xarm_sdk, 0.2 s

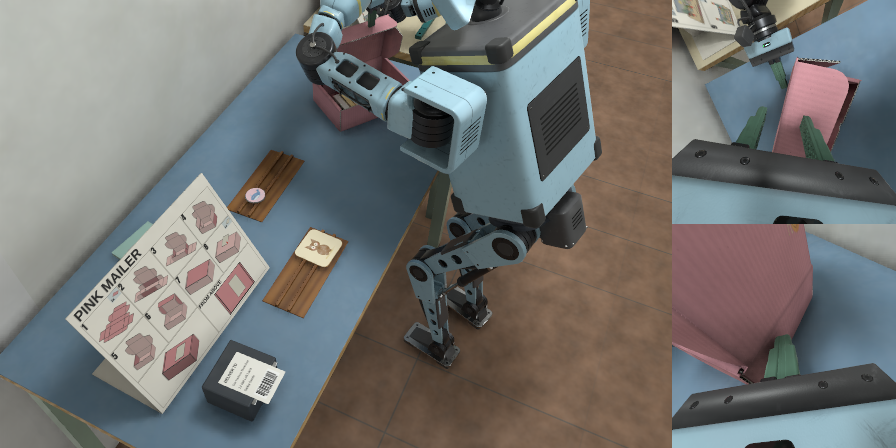R 551 -133 864, -17 90 -41, 98 18 0, 0. L 512 -78 1064, 18 -24 -95, -91 32 -25, 48. Base. Camera -465 1170 2041, 42 -48 -77, -75 -66 0
right.set_servo_cartesian([550.5, -133.1, 863.7, -179.3, -66.1, 99.8])
right.set_gripper_position(0)
left.set_servo_cartesian([511.8, -78.3, 1064.2, -165.2, -9.6, -111.6])
left.set_gripper_position(368)
base.move(0.0, 0.0, 0.0)

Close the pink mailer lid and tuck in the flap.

right.set_servo_cartesian([550.8, -133.3, 863.6, -179.3, -66.1, 99.8])
right.set_gripper_position(2)
left.set_servo_cartesian([501.1, -75.4, 1054.1, -164.1, -9.6, -111.8])
left.set_gripper_position(370)
base.move(0.1, -0.1, 0.0)
